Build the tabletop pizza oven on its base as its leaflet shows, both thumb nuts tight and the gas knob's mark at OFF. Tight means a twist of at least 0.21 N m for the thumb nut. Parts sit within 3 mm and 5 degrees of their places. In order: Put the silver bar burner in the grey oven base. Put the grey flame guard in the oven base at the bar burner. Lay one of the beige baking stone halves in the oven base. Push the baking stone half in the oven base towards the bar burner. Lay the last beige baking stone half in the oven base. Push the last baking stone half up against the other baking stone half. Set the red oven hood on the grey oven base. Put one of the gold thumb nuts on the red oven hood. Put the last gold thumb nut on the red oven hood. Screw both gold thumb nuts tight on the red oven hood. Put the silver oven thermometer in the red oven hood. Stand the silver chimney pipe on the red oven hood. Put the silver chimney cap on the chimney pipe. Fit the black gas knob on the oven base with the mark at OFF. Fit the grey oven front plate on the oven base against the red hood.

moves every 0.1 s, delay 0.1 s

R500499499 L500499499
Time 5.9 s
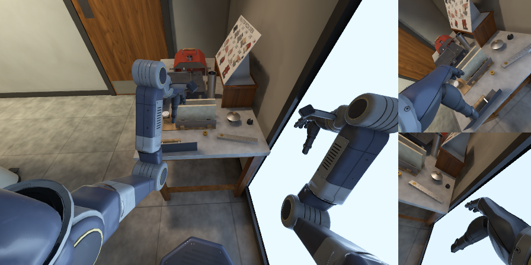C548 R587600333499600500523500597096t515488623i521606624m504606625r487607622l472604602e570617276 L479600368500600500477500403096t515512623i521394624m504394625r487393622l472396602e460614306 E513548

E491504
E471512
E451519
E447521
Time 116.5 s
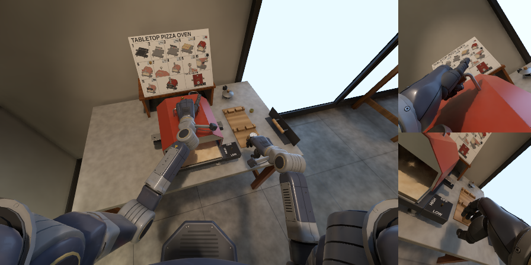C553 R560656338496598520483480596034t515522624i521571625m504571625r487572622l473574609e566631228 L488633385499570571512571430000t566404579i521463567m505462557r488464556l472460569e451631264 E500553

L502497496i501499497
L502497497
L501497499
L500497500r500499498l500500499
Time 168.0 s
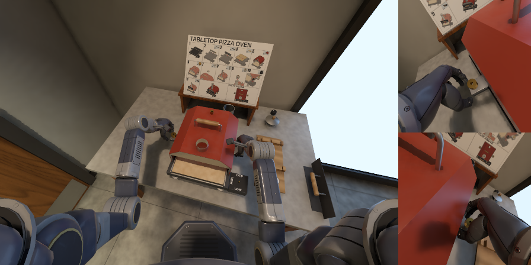C553 R546662342482598505526500597039t515521625i524573625m506577626r490540566l479539560e551634238 L459663365516599495474500403039t515480624i524425626m506427625r490460566l479461559e441630267 E500553

R507499491 L507499491
R517501493m500493498 L517499492
R525501493m499490497 L525500492i501507499
R526500492m498487497 L527500491i501510499
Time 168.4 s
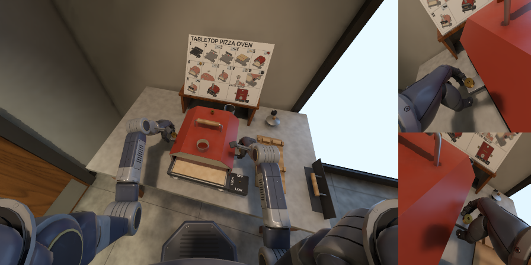C554 R551662339482598505525500597043t515521625i525577625m507581626r490540566l479539560e553633235 L464663363516599496475500403043t515480624i523420626m506425626r490460566l479461559e443630265 E500553

R522500492i499496500m499487497 L522500492i501511498
R514500497i498491500m500495499 L515500497i500506499m501507499
R506500505i499490500m500502501 L506500505i500499500m501509498
R501500515m500504502 L501499515i500497501m500506499
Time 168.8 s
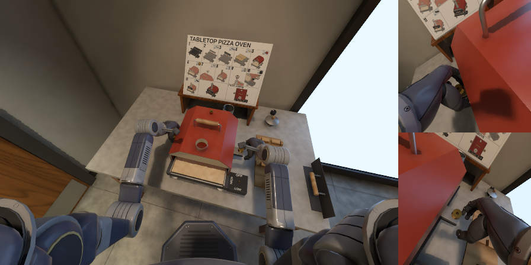C553 R556662340482598505526500597035t515520625i524572626m506570624r490540566l479539560e550634238 L469663364516599495474500403036t515480624i524431624m507426625r490460566l479461559e443630267 E500553

R500500521i500500499m500504501e493500523 L500500520i500495501m500502499
R500500520i500502500 L499500519m500499500
R500499515i500503500 L498499515i500499500m500498500
R492498507 L493498507m500498501
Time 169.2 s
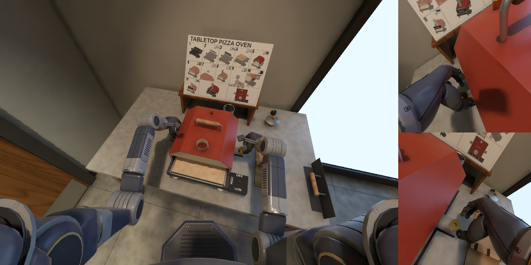C553 R556663348482598504526501597041t512517625i524573625m506573625r490540566l479539560e548634246 L469664372516598494474499404044t518486625i524426625m507428625r490460566l479461559e442627274 E500553

R488498502 L488498502t498494500
R488499501t504504499 L488499502t496492499
R489499502t507505500 L489499503t493492499
R489499503t510505500 L489499504t492490499
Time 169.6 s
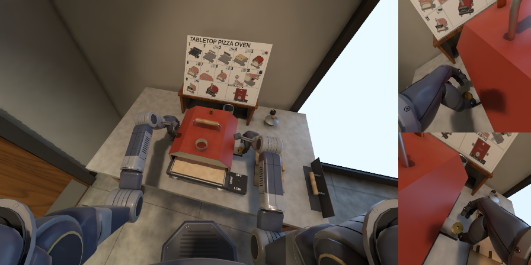C553 R553663349483598504526501597042t507516624i524573625m506573625r490540566l479539560e547634247 L466664372516598494474499404045t521486625i524426625m507427625r490460566l479461559e441627275 E500553

R487499504t512507500 L488499505t491488499
R485499504t514510500 L486499504t491486498
R485498502t513514499 L487499501t494485498
R489499492t507514498 L490499490t499491499
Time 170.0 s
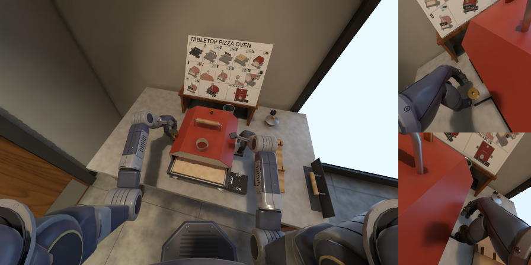C553 R548663349482598504526500597035t521523624i524573625m506573625r490540566l479539560e548634247 L461664372517598495474499403032t510474623i524426625m507427625r490460566l479461559e441627274 E500553

R492500480t498502500 L492498480t503502501
R494499477t495496501 L494497477t505506501
R496499481t494495501 L496498481t504507501
R501500488 L501500489
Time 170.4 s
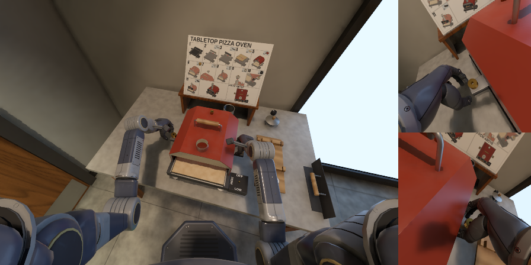C553 R546662342482598505526500597039t516522624i524573625m507579626r490540566l479539560e551634239 L458663365516599496474500403039t515479624i524423626m507427625r490460566l479461559e441630268 E500553

R508502493t498498500 L508501493i500503500
R517502493m499493499 L518501493i500506500
R524501492m499491499 L526501491
R525501491m498488498 L527501490i501509499
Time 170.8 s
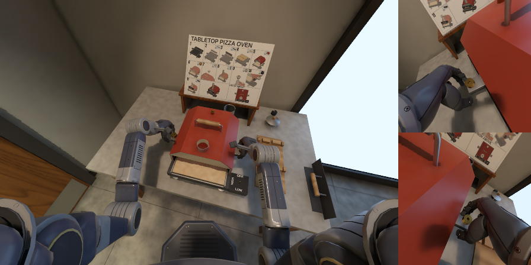C554 R552662339482598505525500597043t515520624i525579626m507577626r490540566l479539560e552633236 L465663363516599496475501403043t515480625i524423626m506421626r490460566l479461559e443630264 E500553

R522501492m499488497 L524501491i501510499
R514501498i498491499m500495499 L516501497m501509498
R506500505i499491499m500502501 L506501505i500499500m500510498
R501499515i500497500m500504501 L501500515i500496500m500506498
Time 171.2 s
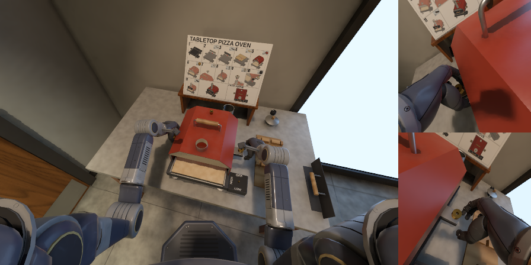C553 R556663341482598505526500597036t515520624i524572625m506571625r490540566l479539560e550634238 L470664365516599495474500403036t515480625i524430625m507428625r490460566l479461559e443630267 E500553

R500499521i500501500 L501500521i500495500m500504499
R500500520 L500500520m500499500
R499499515 L498499514
R493498507 L493498507m500497501
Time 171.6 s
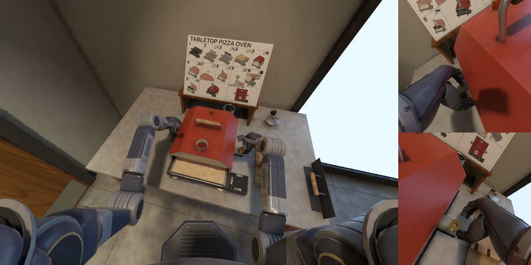C553 R557663348482598504526501597041t513517625i524573625m506573625r490540566l479539560e548634246 L470664371516598494474499404041t517484625i524427625m507428625r490460566l479461559e443627274 E500553

R487498501t502504500 L488498502t498495499
R487499500 L488498502t496494499
R489500502t507506500 L489498503t494493499
R489500503t509507500 L489498505t492491499
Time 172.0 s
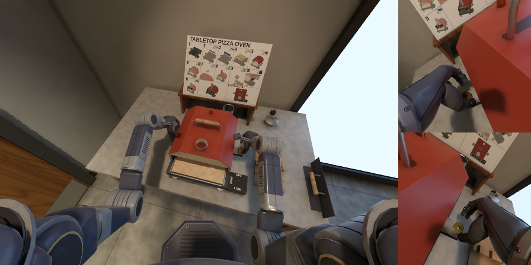C553 R553663349483598504526501597044t508514624i524573625m506573625r490540566l479539560e548634247 L466664372516598494474499404045t520487625i524427625m507427625r490460566l479461559e441627275 E500553

R488499504t511509500 L488498505t491489498
R486499504t512512499 L486498505t491486498
R486499502t510514499 L487499501t495485498
R490499491t504512498 L490500490t500492499
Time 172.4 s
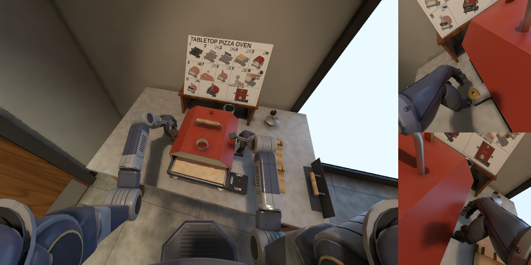C553 R548663349482598504526500597033t520525624i524573625m506573625r490540566l479539560e548634246 L461664372517598495474499403032t511474623i524427625m507427625r490460566l479461559e441627274 E500553

R494498480t498500500 L492499480t503503501
R495498477t495495501 L494498478t504506501
R495499481t495494501 L496498481t503506501
R500500489 L501499488
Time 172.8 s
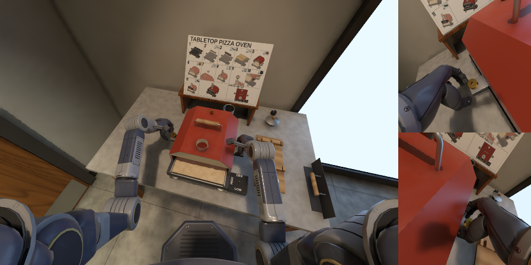C553 R546662342482598505526500597038t517522624i524573625m506578626r490540566l479539560e551634239 L459663366516599496474500403038t514478624i524424625m507427625r490460566l479461559e441630268 E500553

R507501493 L508501493i500503500
R517501493t499499500m500493499 L517500493i500506500
R525501491m499491498 L525500492i501507500
R526501490m498488498 L527501490i501510499
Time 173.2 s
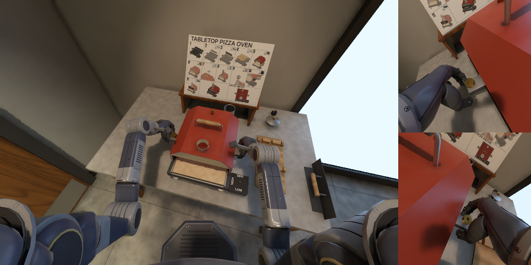C554 R552662339482598505525500597043t515520624i525580626m507578626r490540566l479539560e552633235 L465663363516599496475500403043t514479624i524421626m506422626r490460566l479461559e443630264 E500553

R523502492m499487497 L522501491i501512499
R514501498i498490499m500495499 L515501496i500508499m501508499
R505500506i499491499m500502500 L506501505i500499500m500510498
R500500516i500498500m500504501 L501500516i500496500m500507498
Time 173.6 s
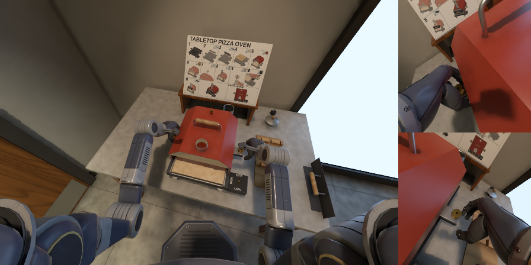C553 R556663340482598505526500597035t515520624i523572625m506569624r490540566l479539560e550634238 L469663364516599495474500403036t514479624i524432625m507426626r490460566l479461559e443630267 E500553

R499500522i500501500m500504501 L501499521m499504499
R499500520 L500499520m500499500
R498499515 L498499515m500497501
R493498507 L493498507t500499500
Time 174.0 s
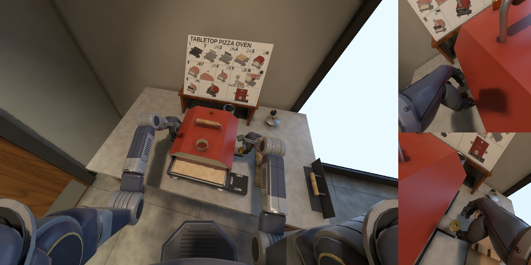C553 R556663349482598504526501597042t512515624i523573625m506573625r490540566l479539560e548634247 L469664372516598494474499404043t517485625i524427625m506428625r490460566l479461559e442627274 E500553

R488498502t502505500 L488498502
R488499501t505506500 L487498502t496493499
R490499502t508506500 L489498503t493492499
R489499503t510508500 L489498505t492490499
